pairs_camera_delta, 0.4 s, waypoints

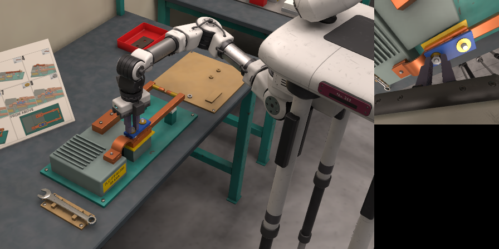R -173 9 1645, -5 78 63, 74 -39 54, 18. Base. Camera 2044, 5 -77 -63

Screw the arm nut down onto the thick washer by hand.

position x=+0 y=-1 z=+1 rotation rx=+0.1 ry=+0.2 rz=+0.1 grip=+10 | base forward=+0 left=+0 turn_left=+0.0
